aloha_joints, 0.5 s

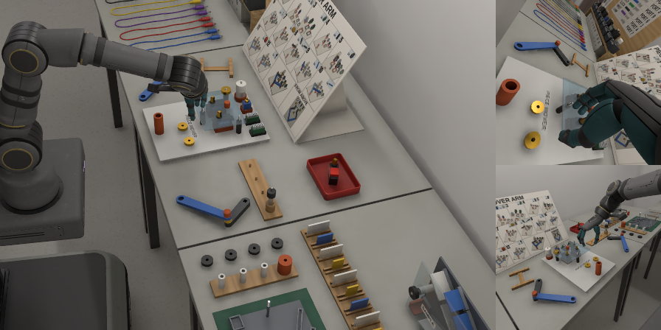R joints -2 8 -10 98 41 68 -88, 467 57 100, 1 0 -100, 40 92 1, 38, tips 13 14 105, 18 65 106, 4 64 105. Torso joints 347. Camera 353 -1159 1134, 14 69 -71, 99 -16 4
[-0.039, 0.142, -0.176, 1.717, 0.711, 1.180, -1.543, 0.47, 0.013, 0.014, 0.105, 0.018, 0.065, 0.106, 0.004, 0.064, 0.105, 0.347]

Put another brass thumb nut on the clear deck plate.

[0.028, 0.226, -0.178, 1.668, 0.694, 1.389, -1.866, 0.46, 0.013, 0.014, 0.105, 0.018, 0.065, 0.106, 0.004, 0.064, 0.105, 0.347]
